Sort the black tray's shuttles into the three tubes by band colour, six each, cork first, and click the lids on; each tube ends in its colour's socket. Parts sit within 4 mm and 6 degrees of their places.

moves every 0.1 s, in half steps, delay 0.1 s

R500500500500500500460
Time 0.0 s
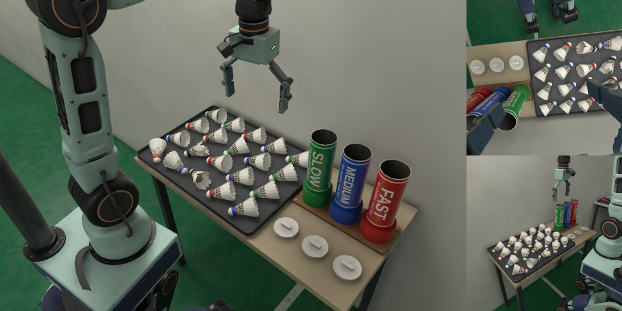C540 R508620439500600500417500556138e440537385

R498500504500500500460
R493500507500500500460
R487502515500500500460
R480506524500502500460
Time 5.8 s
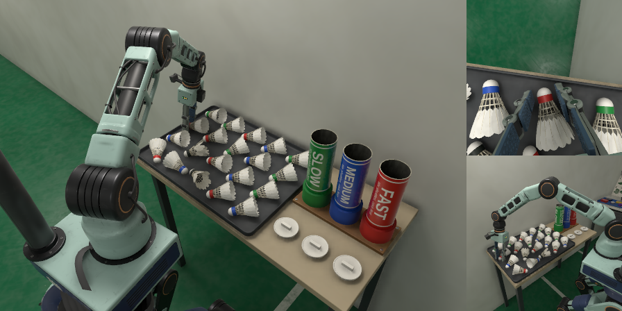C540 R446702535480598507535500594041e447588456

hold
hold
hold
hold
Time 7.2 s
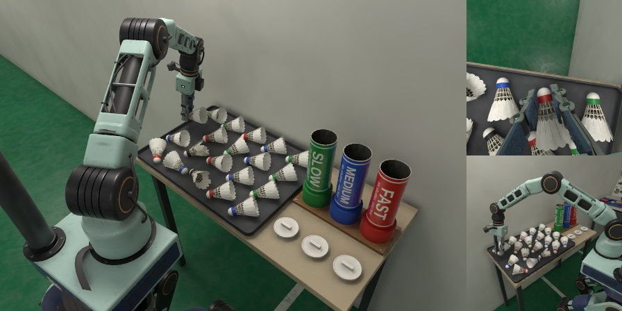C540 R447686535480598507534500594025e446580452

R522408480497500494500
R533406469495500490500
R544416460495500488500
R552422452495500488500
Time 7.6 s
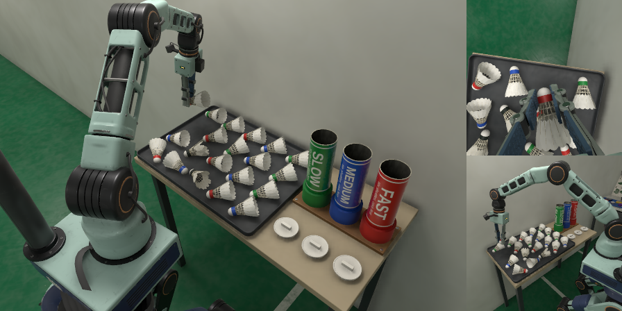C540 R453667528487599506534499594025e444568444

R557432447493498485500
R561440443491498483500
R565446439492500481500
R570450436492500479500
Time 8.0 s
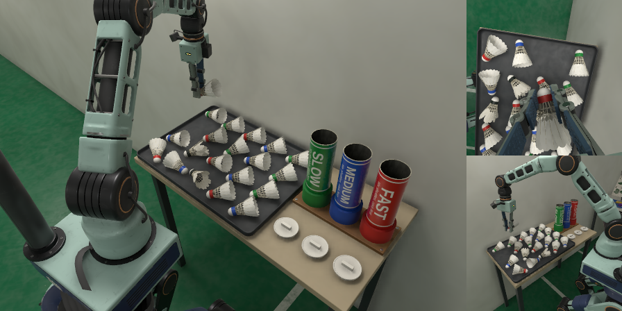C540 R466653516499600501533499594025e443559434

R570454434492498477500
R570460434490498477500
R574462432490500475500
R574464432490500475500e497474462
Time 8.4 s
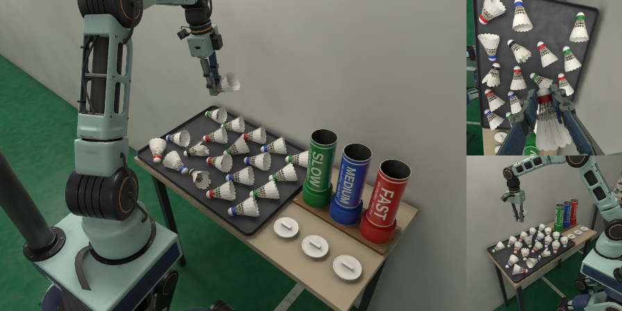C540 R482644502516599496533499594025e441552425

R574468430490498475500
R574470428490498475500
R574474428490500475500
R574476430490500473500
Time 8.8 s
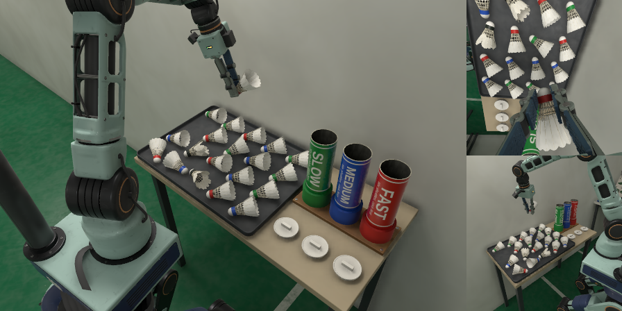C540 R498637486533594490532499595025e440546417

R574480430490498473500
R576480428490498473500
R574482428490500473500
R576484426490500473500
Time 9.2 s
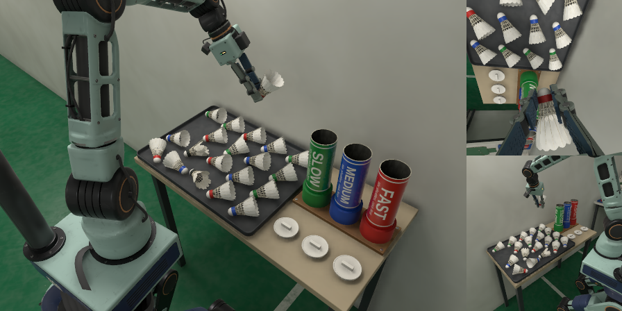C540 R514633471551585484531500595025e438543410

R576486426492498473500
R576486428492498475500
R576488426492500475500
R574492426492500475500
